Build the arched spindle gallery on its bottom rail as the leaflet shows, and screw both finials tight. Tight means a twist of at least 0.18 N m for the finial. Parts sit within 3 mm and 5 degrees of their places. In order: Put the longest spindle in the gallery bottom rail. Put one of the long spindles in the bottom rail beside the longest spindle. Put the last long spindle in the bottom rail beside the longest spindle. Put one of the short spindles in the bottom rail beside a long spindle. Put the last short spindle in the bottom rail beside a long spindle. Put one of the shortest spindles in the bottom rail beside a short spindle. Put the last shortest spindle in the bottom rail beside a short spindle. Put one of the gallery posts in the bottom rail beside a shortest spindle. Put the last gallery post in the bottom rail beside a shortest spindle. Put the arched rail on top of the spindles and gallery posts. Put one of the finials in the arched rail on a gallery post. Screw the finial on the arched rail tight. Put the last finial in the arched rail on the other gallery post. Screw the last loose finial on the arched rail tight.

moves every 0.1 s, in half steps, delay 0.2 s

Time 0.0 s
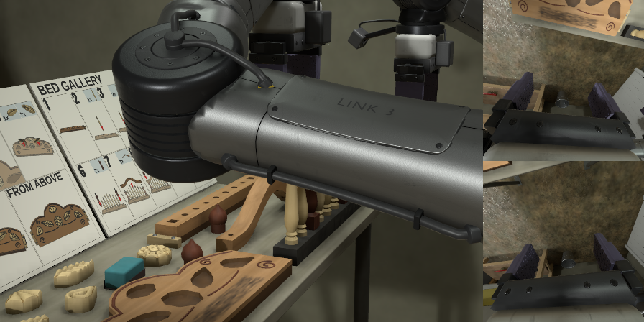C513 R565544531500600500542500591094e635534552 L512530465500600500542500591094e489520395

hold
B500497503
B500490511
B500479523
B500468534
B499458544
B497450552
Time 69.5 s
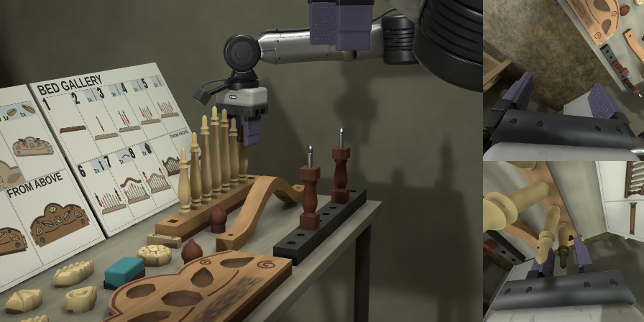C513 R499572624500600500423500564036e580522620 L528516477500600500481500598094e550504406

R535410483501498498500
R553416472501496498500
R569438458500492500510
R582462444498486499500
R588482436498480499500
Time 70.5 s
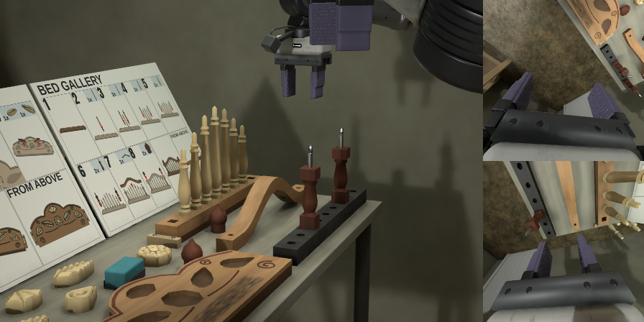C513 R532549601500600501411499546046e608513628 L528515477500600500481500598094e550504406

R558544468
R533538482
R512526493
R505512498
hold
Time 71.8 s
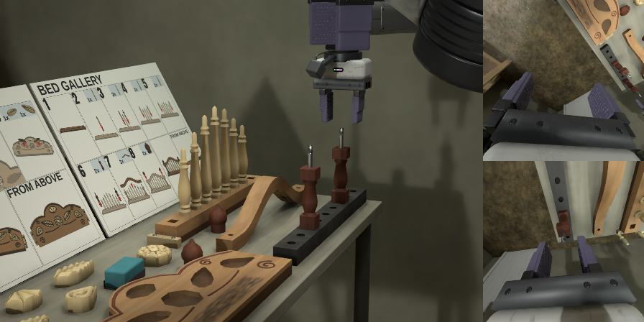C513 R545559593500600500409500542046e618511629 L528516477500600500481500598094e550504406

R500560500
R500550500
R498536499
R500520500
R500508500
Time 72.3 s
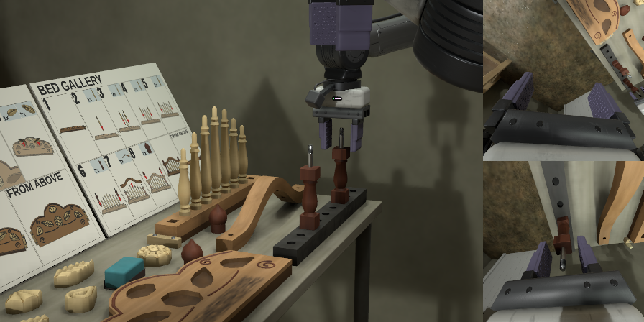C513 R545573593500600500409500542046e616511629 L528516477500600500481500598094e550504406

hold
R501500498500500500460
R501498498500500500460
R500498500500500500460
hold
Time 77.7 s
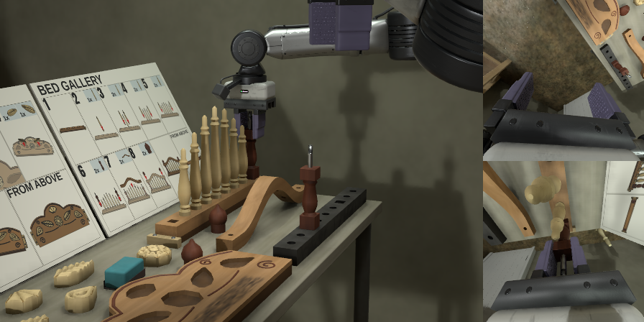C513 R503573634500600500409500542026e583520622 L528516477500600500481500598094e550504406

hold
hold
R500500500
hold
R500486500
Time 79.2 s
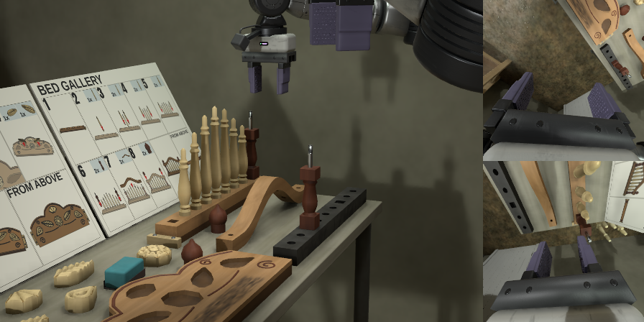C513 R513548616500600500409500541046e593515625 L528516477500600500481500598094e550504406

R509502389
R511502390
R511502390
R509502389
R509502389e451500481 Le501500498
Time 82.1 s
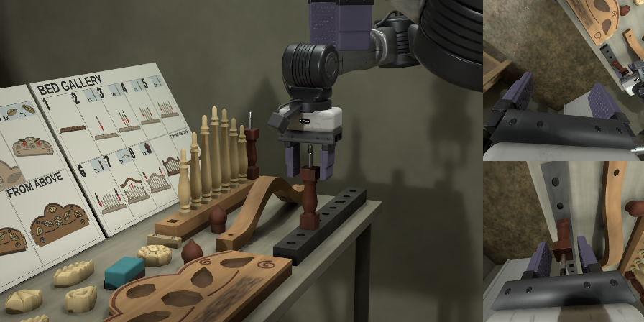C513 R527575554500600500409500541046e576523618 L528516477500600500481500598094e550504406

R500500500500502500460
R500500500500500500460
R500500500500500500460
hold
hold
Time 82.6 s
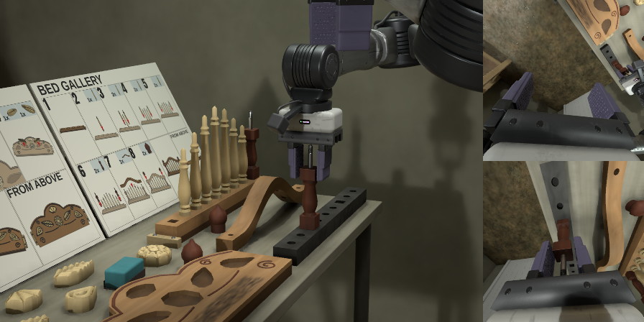C513 R527575554500600500409500542027e576523618 L528516477500600500481500598094e550504406

R500496500
R500476500
R500450500
R496428503
R491420505
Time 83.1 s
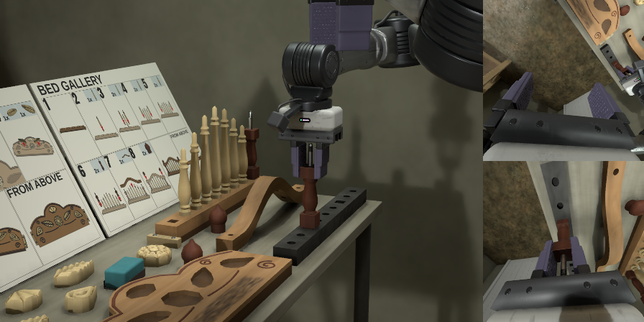C513 R527571554500600500409500542026e577522619 L528516477500600500481500598094e550504406

R478434509
R467452513
R469474514
R473492509e489494495
R464502510e483496490
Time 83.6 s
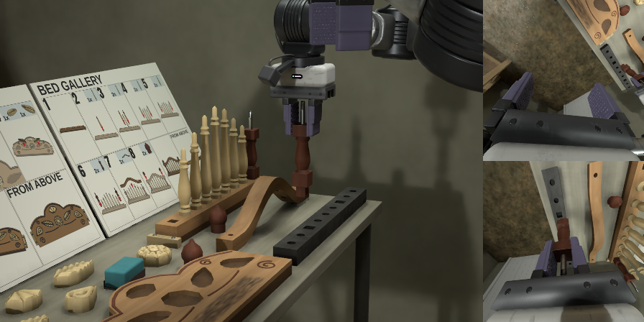C513 R522555556500600500409500542026e574520618 L528516477500600500481500598094e550504406

R447502508e474500485
R424504501
R405504494
R394506489
R393506487
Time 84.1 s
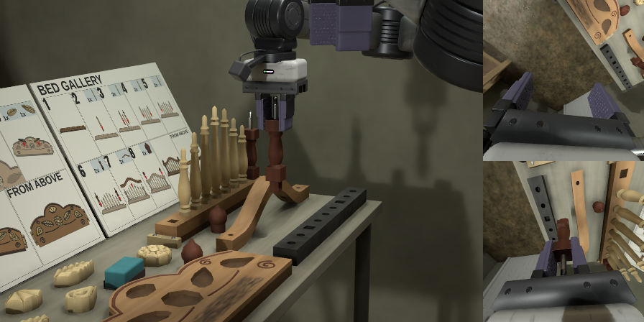C513 R508555558501600500409501542026e565520612 L528516477500600500481500598094e550504406

R394506489
R396506495e440498440
R404508505
R419510517
R445518518
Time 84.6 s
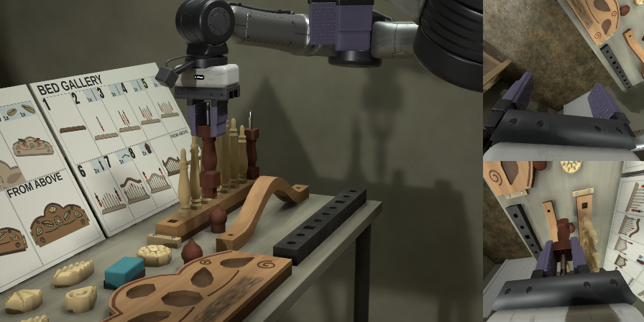C513 R480557556501600500409501542026e548521596 L528516477500600500481500598094e550505406

R467528513
R486534506
R496530503
R500518500
hold
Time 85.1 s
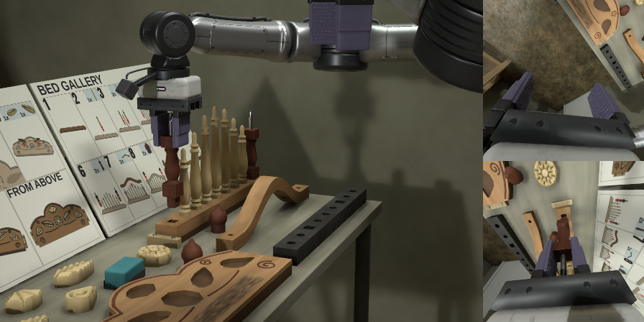C513 R469564559500600500409500542026e544524591 L528516477500600500481500598094e550504406

hold
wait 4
R498502499
R498504499
R500508500
R500512500
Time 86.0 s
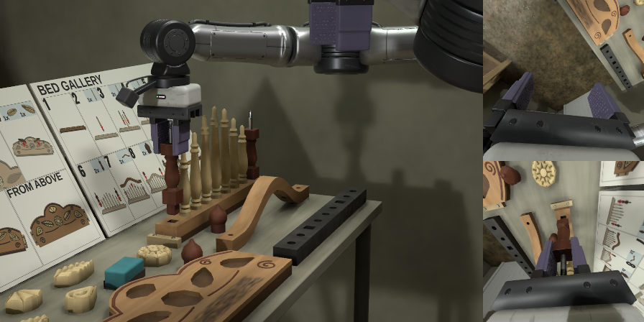C513 R469565559500600500409500542026e544524591 L528516477500600500481500598094e550504406

R500518500
R500520500
R500520500
R500520500
R500518500
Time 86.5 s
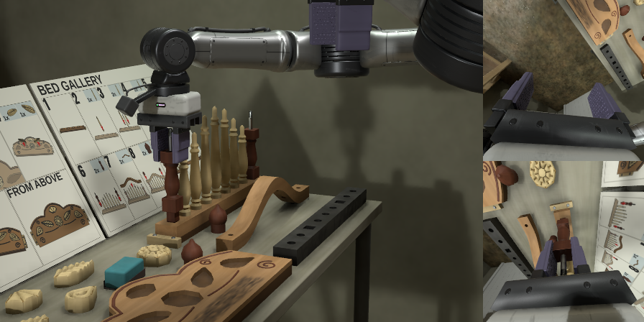C513 R469569559500600500409500542026e544526591 L528516477500600500481500598094e550504406

R500516500
hold
hold
hold
R500500500500500500520
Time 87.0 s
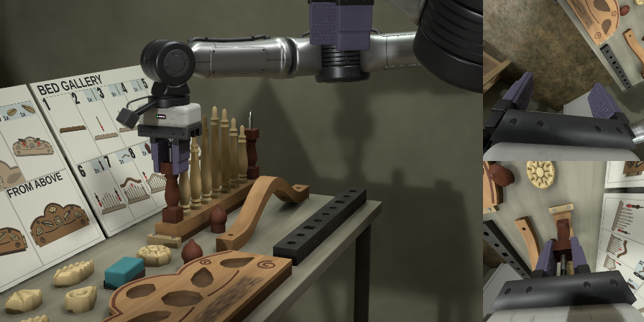C513 R469573559500600500409500542026e544528590 L528516477500600500481500598094e550504406

hold
hold
hold
hold
hold
R500488500
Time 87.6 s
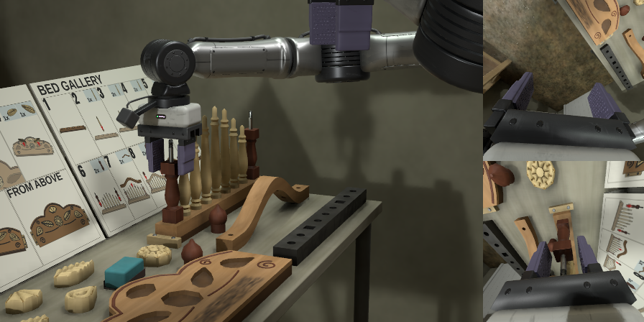C513 R469573559500600500409500542046e544528590 L528516477500600500481500598094e550504406

R500466500
R503442499
R511424496e503464508
R531432486
R562462472
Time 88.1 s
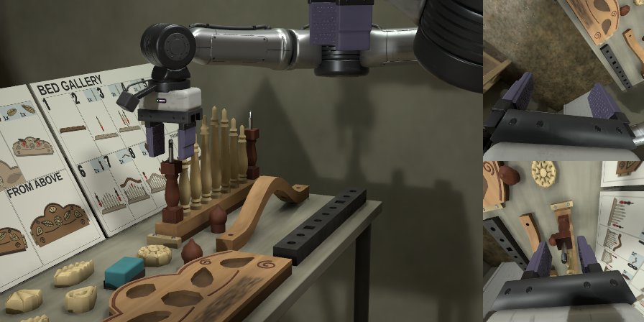C513 R470562558500600500409500542046e544523591 L528515477500600500481500598094e550504406

R585494474500500500509
R595512492
R587524522
R574530549499498497500
R563534568
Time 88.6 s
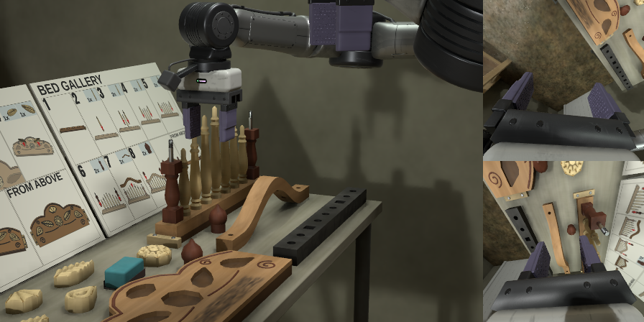C513 R490560556499600500409499542055e556522604 L528516477500600500481500598094e550504406

R556536578
R550538580
R548538581
R542538574
R536540559
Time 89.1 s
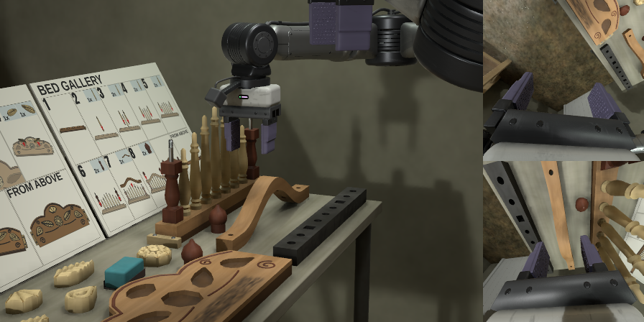C513 R505569576500600500409500541055e575522618 L528516477500600500481500598094e550504406

R523540540
R511536519
R504524506
hold
hold
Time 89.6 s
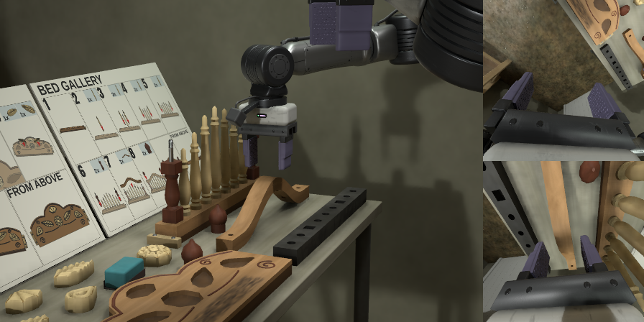C513 R511578585500600500409500541055e583522621 L528516477500600500481500598094e550504406

hold
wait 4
R500518500500498500500
R500534500
R500544500
R500542500
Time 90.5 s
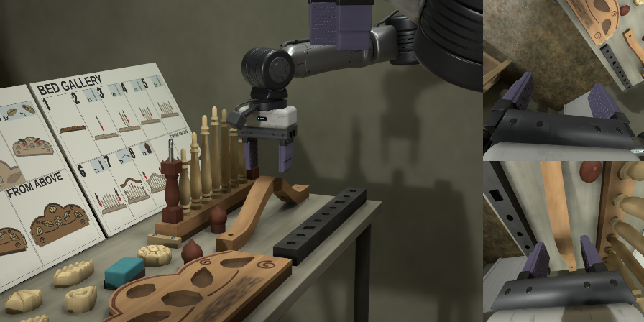C513 R510581585500600500408500540055e582523621 L528516477500600500481500598094e550504406

R500534500
R500524500
R500512500
hold
hold
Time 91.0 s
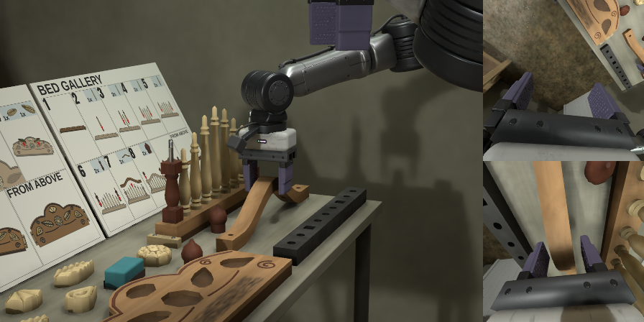C513 R511590585500600500408500540055e581525621 L528516477500600500481500598094e550504406

R500500500500500500460
R500500500500500500460
R500500500500500500460
hold
R500500500500500500460
R500500500500500500461
hold
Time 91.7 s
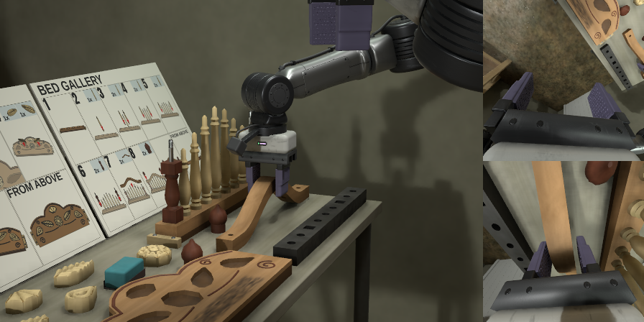C513 R510590585500600500408500540034e581525621 L528516477500600500481500598094e550504406

hold
R500486500
R500462500
R497438501
R497424501
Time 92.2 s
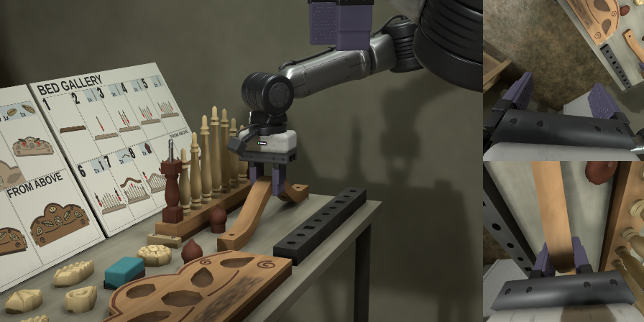C513 R511588585500600500408500540030e582524621 L528516477500600500481500598094e550504406

R496412503
R494402504
R489396504e494478499
R487394505500502500500
R478396509
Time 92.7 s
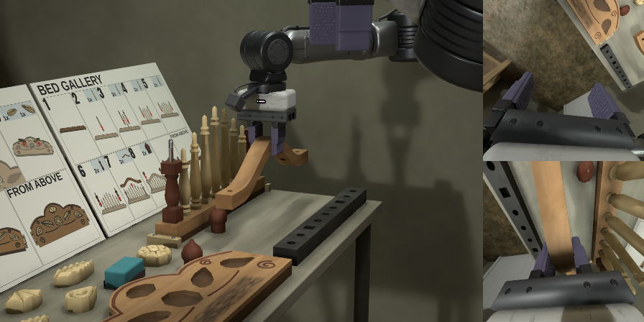C513 R510565585500600500408500540030e582519621 L528516477500600500481500598094e550504406

R465402517
R446420525
R424448533e442490468 Le501500498
R419478534e442492463
R428496534e450496465
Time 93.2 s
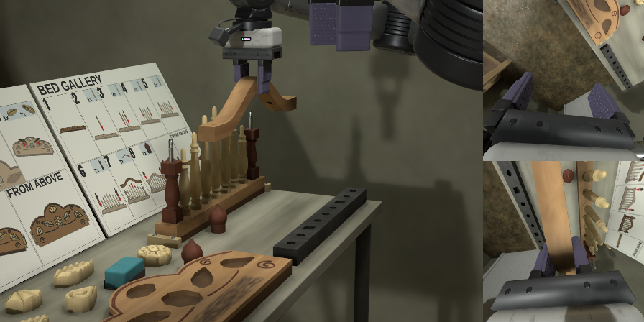C513 R500541590500600500409500541030e572516616 L528516477500600500481500598094e550504406

R449512524e466500475
R472522513
R488522506
R496512503
hold
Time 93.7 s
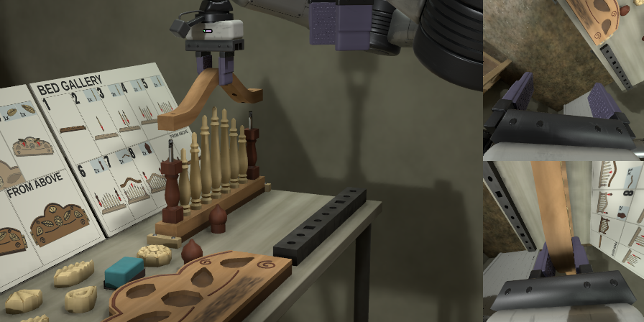C513 R486542596500600500409500541030e564516611 L528515477500600500481500598094e550504406

hold
hold
hold
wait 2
R500500500500502500500
R500504500
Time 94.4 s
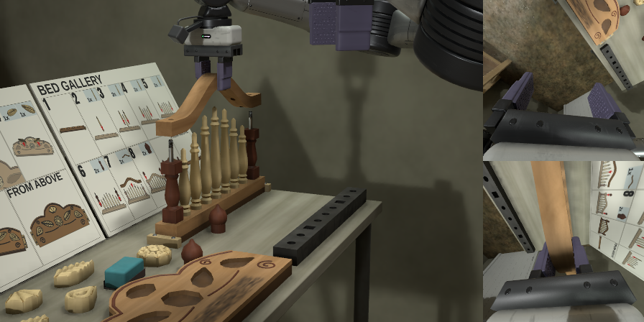C513 R486543596500600500409500541030e564516611 L528516477500600500481500598094e550504406

R500508500
R499510502
R499510502
R500512500
R500516500
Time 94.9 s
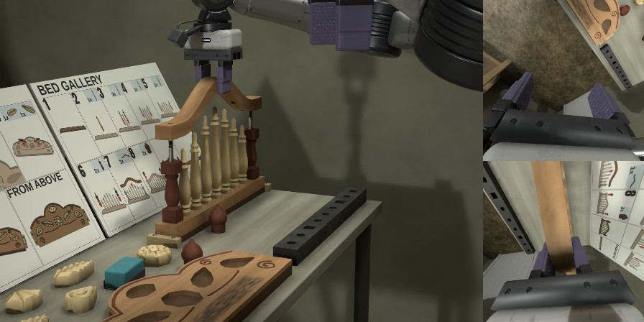C513 R486545597500600500409500542030e564517611 L528516477500600500481500598094e550504406

R500520500
hold
R500504500
hold
hold
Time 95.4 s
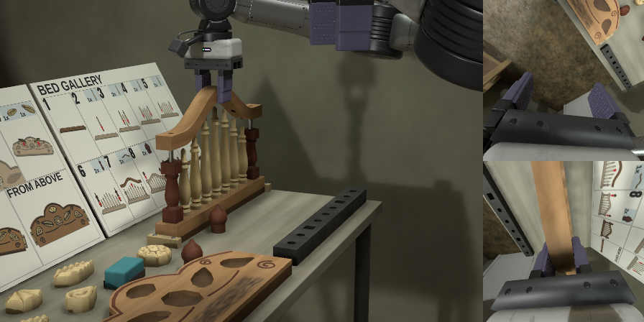C513 R486549596500600500409500542030e565518611 L528516477500600500481500598094e550504406

R500506500
R500516500
R500520500
R500518500
R500514500
R500512500
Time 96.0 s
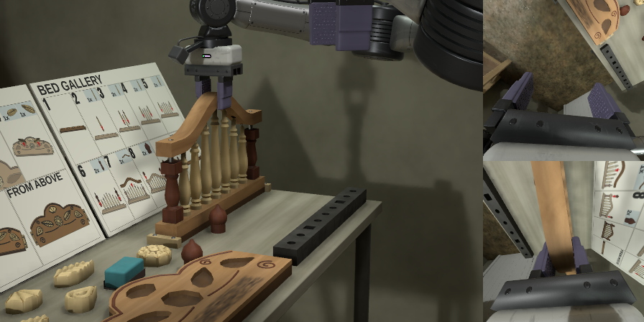C513 R486553596500600500409500542030e565519612 L528516477500600500481500598094e550504406

R500512500
R500510500
hold
R499504502
hold
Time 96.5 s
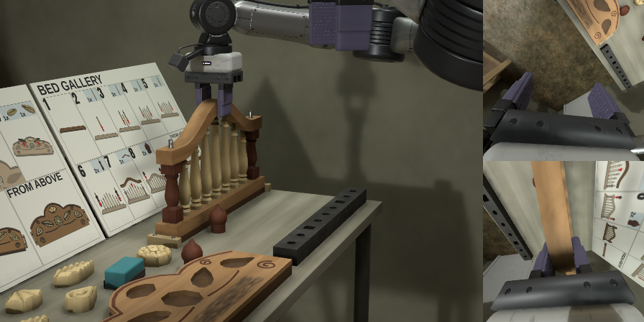C513 R486555596500600500409500542030e565520612 L528515477500600500481500598094e550504406

R500504500
R500506500500500500525
hold
hold
hold
hold
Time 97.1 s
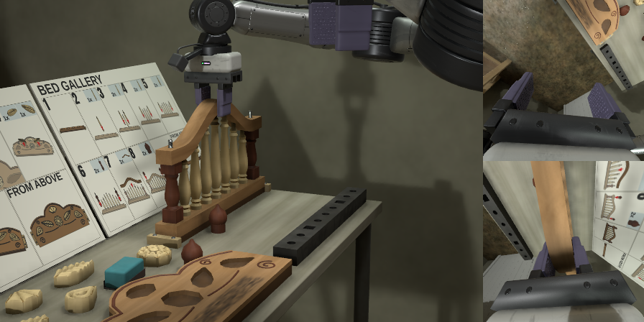C513 R486556596501600500409501542039e565520612 L528516477500600500481500598094e550504406

hold
R500494500
R500472500
R501450498500502500500
R507440486500512500500
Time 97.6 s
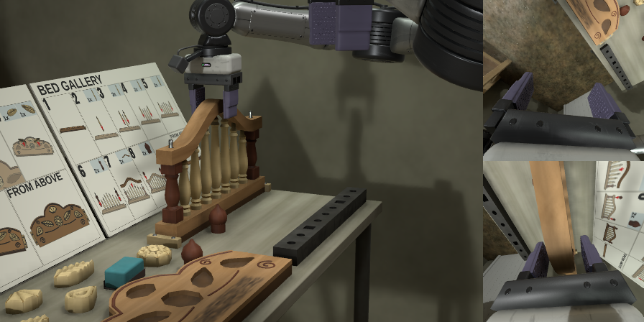C513 R486555596501600500409500542055e565520612 L528516477500600500481500598094e550504406

R516444472500524500500
R525466461500532500500
R530488457500536500500
R531498455500538500500
R528498456500538500500e508496506
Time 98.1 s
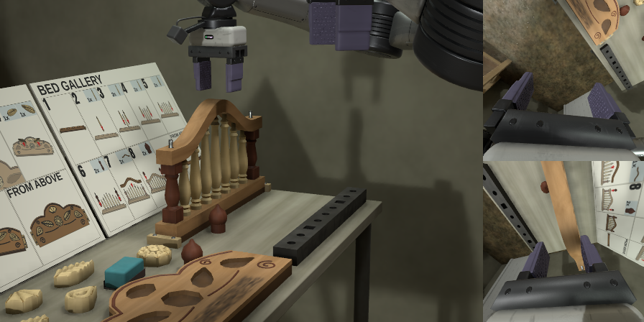C513 R490543590500600500419500558055e566517612 L528516477500600500481500598094e550504406

R528496456500538500500e507494508
R529496454500538500500
R529496454498538499500
R526498455498538499500
R522502455500538500500
